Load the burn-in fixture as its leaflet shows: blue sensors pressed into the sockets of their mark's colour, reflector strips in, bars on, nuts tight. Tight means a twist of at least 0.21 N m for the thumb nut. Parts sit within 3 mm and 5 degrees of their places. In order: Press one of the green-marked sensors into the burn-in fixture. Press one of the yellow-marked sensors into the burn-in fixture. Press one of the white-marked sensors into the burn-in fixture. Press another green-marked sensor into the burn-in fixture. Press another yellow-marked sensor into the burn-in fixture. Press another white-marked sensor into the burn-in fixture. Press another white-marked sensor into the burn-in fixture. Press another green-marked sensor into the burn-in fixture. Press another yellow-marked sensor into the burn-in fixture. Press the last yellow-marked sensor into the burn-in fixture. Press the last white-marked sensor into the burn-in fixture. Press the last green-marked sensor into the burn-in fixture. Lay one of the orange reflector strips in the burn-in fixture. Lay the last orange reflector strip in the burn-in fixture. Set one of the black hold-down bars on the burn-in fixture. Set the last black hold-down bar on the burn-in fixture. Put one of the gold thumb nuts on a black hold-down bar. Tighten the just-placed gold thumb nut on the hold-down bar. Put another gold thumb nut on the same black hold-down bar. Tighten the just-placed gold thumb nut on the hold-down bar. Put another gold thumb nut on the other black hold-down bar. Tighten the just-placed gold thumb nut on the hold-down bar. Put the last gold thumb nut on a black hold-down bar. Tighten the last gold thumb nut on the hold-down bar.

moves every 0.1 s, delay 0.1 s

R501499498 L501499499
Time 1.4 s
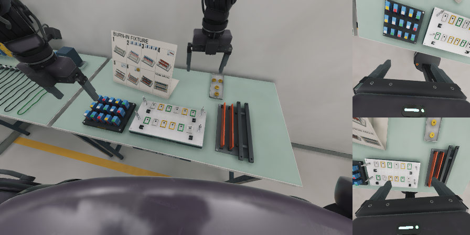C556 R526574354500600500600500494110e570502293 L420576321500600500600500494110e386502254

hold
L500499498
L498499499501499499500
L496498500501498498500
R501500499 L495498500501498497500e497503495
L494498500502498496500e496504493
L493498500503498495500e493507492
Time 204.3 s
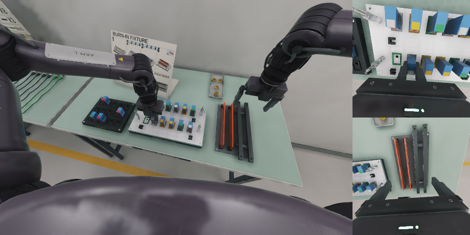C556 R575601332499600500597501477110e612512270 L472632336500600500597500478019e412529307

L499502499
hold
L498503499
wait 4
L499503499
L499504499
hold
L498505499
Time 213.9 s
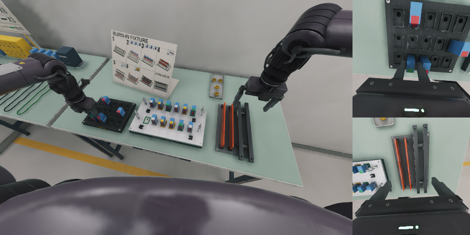C556 R575601331499600500597501477110e613512269 L393635342500600500597500477031e377539274

L501502498
hold
hold
L500499499500500500469
hold
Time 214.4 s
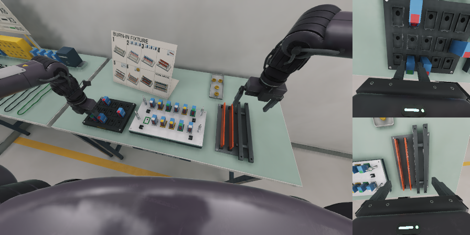C556 R575602331499600500597501477110e613512270 L393637342500600500597500477031e377540275

hold
hold
hold
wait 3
L501495499
L501490499
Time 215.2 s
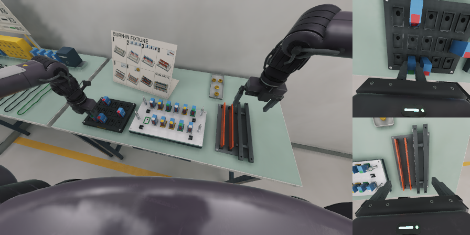C556 R575602331499600500597501477110e613512270 L393637342500600500597500477019e377540275

L501484499
L501478498
L501471498
L502466498
L505460499499500500500
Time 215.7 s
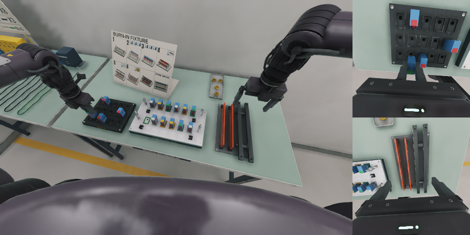C556 R575602331499600500597501477110e613512270 L393625342500600500597500477019e376538272

L510457500e506479504
L524465499e509474507
L538477497e510480510
L545490495e510487514
L547497495e511490516
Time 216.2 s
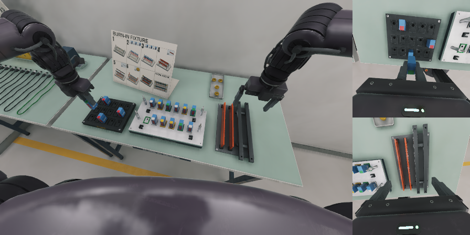C556 R575601332499600500597501477110e613512270 L406608342500600500597500477019e379529273

L547500496e513491518
L547500496e515492520
L548499496e518492521
L548499496e520492522
L548499496e522492523
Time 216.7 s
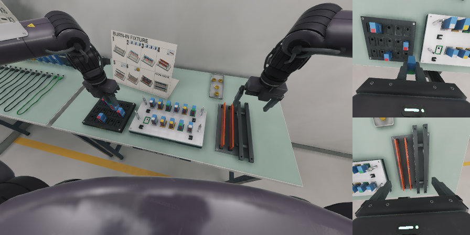C556 R575601331499600500597501477110e613511269 L432608340500600500597500477019e386524283

L547500497e524493524
L545506496e525497524
L542512496e525500524
L531520496e520506520
L520527497e514511516
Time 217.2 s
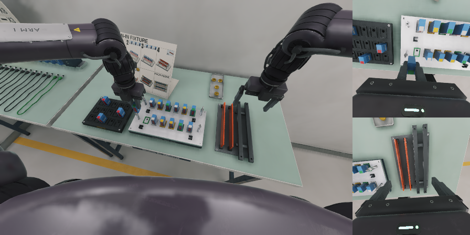C556 R575602331499600500597501477110e612512269 L456612339500600499597500477019e398521295

L509529498e509513512
L503526499e506511509
L500521499
L499515499
L499509498
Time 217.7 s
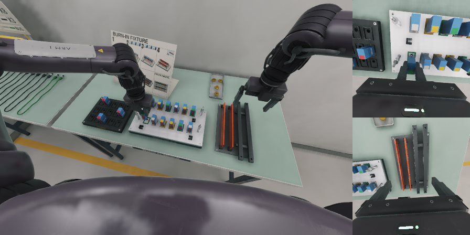C556 R575602331499600500597501477110e613512269 L460626338500600499597500477019e403527301

L500505499
hold
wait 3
L499500499
L498500499
hold
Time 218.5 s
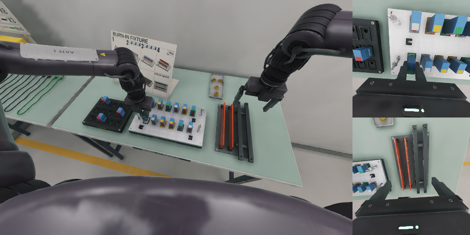C556 R575602331499600500597501477110e613512269 L460629338500600500597500477019e403529302

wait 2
L500500499
L500501499
L500502499
L500502499
hold
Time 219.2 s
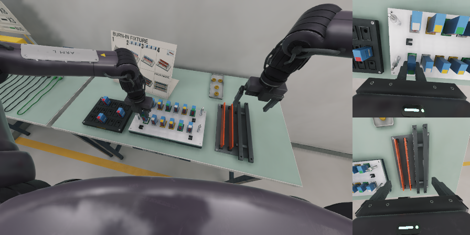C556 R575602331499600500597501477110e612512269 L460629338500600500597500477019e403529302

L500500499
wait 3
L499500499
L499502499
L500503498
L500503499
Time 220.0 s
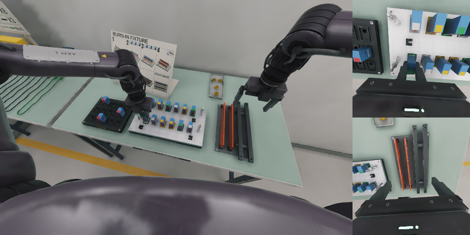C556 R575602331499600500597501477110e612512269 L460630339500600499597500477019e403530302

L500503499
hold
hold
hold
L499502499
hold
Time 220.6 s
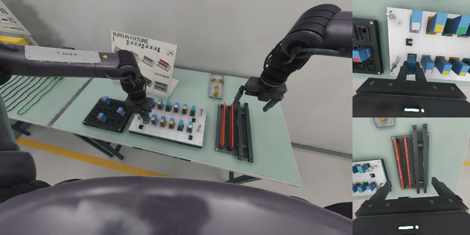C556 R575602332499600500597501477110e612512270 L460631339500600500597500477019e404530303

L500503500
L501503499
L501502498
L500502498
L499502497
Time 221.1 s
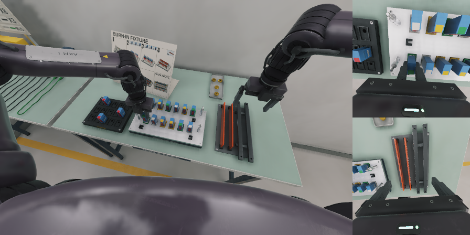C556 R575602332499600500597501477110e613512270 L460631339499600500597500477019e404530303

hold
L499503498
L498503498
L497502498
L497503499
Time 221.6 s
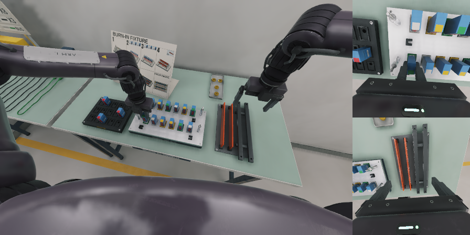C556 R575602331499600500597501477110e612512270 L460631339500600500597500477019e403530302

L498503500
hold
L498503501
hold
L500503501
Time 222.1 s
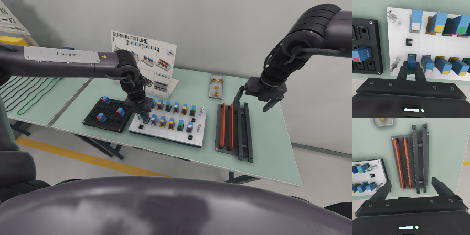C556 R575602332499600500597501477110e612512270 L460631339501600499597499477019e403530303

L501503500
L501503499
hold
L502502498
L503502498
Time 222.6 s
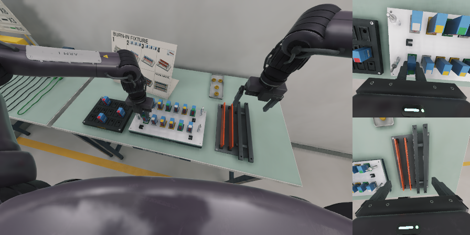C556 R575602332499600500597501477110e612512270 L460631339500600500597500477019e404530303

L502502497
L500501498
L500501499
L500502499
L500502499500500500500
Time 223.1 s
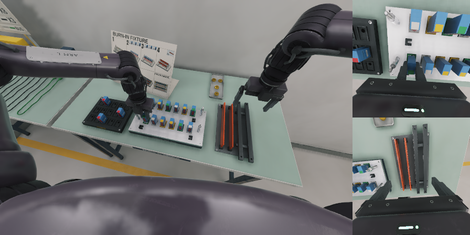C556 R575602331499600500597501477110e613512269 L461631338500600500597500477019e404530303

L500503499
L500504499
L499505499500500500500
L499505499
L499506499500500501500
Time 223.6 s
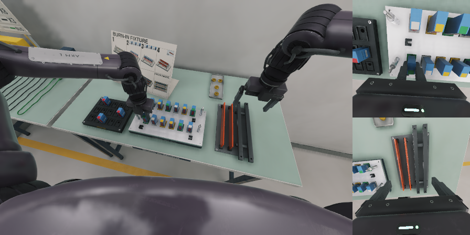C556 R575602332499600500597501477110e612512270 L461632339499600500597501477019e404531303

L499507499
L499507499
L498507499
L498508499
L498509498
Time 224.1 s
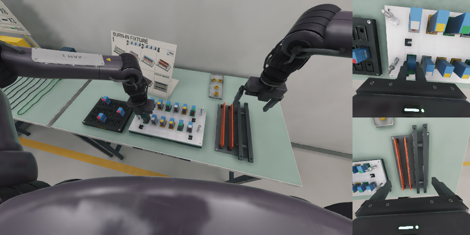C556 R575602332499600500597501477110e612512270 L461633339499600500597501477019e404532304

hold
L498510498
hold
hold
L499500500500500500500
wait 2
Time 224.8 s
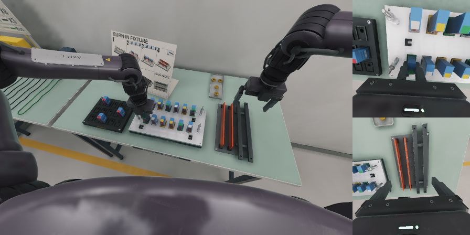C556 R575602332499600500597501477110e612512270 L460633339499600500597501477019e404532304

hold
hold
L499499500
L500498500
hold
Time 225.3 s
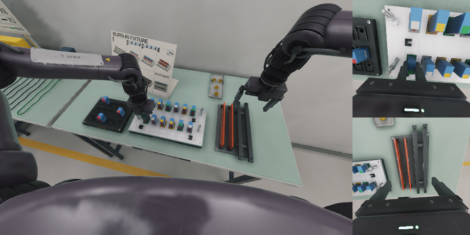C556 R575602332499600500597501477110e612512270 L461633338499600500597501477019e404532303

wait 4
L500499499500500500500
hold
hold
hold
L500499499500500500514
L500499499500500500512
hold
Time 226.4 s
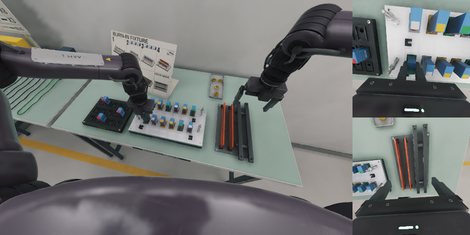C556 R575602331499600500597501477110e613512269 L461633338499600499597501477026e405532303

hold
L499500498
hold
hold
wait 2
L499498499501500500500
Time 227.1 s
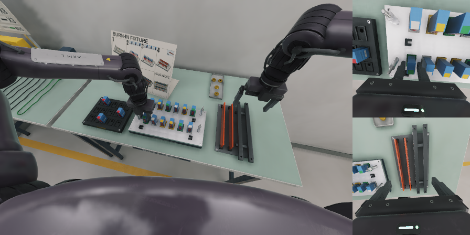C556 R575602331499600500597501477110e613512269 L461633338499600500597501477031e404532303

L499496500
L500494500
L500492499
L499491499
L499490499
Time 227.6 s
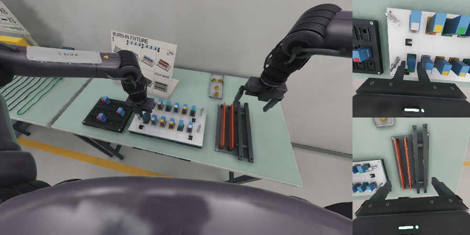C556 R575602331499600500597501477110e612512269 L460630339499600500597501477031e404530302

L500489498
L500488498
L500487499
L500487499
L499487499500502500500
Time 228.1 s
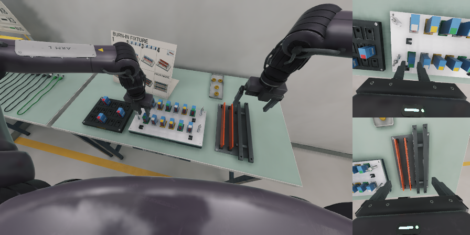C556 R575602331499600500597501477110e613512269 L461624338499600500597501477031e403528301

L499487500500504500500
L500488499500505500500
L499488499500507500500
L498487499500509500500e501491498
L498488500500510500500e502491498
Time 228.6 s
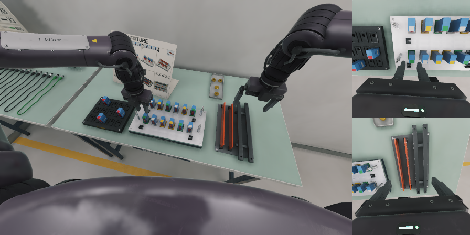C556 R575602331499600500597501477110e612512269 L460617339499600501595501468031e402525300

L497489501500512500500e501493498
L495489501500513500504
L494489503500514500500
L493491503500515500512
L492492503500516500500
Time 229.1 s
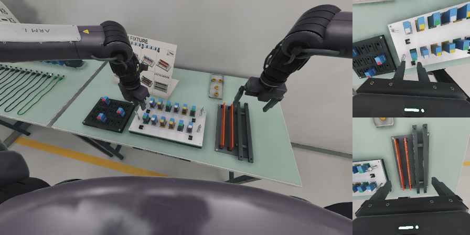C556 R575602331499600500597501477110e613512270 L458612340499600501584501445036e401521298

L491493503500517500507
L491495504500517500500
L490497504500517500508
L489497505500518500500e501495497
L489497505500519500508
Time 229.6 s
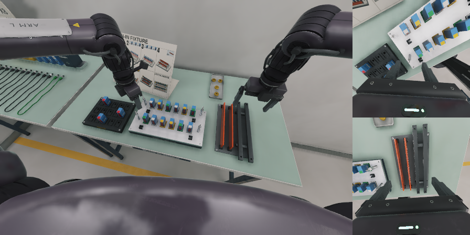C556 R575602331499600500597501477110e613512269 L453609342500600501561501421058e399520295

L489497505500518500500
L489498505500518500507
L489499505500518500500
L489498504500517500508
L489498504500517500500
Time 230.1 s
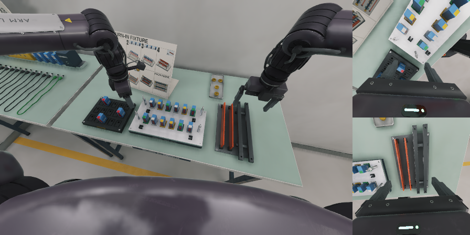C556 R575601331499600500597501477110e613512269 L447608346500600500530500405079e398518293

L490499505500517500507
L490499505500516500500
L489498504500514500508e502495500
L489498504500513500500
L491498504500513500507
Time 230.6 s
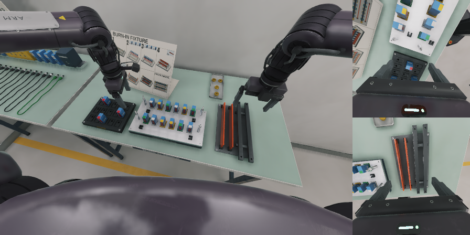C556 R575602331499600500597501477110e613512269 L441607349500600500500500400096e397517292

L492499503500511500500
L493498503500509500507
L494498502500508500500
L495499502500507500500
L497499501500504500500
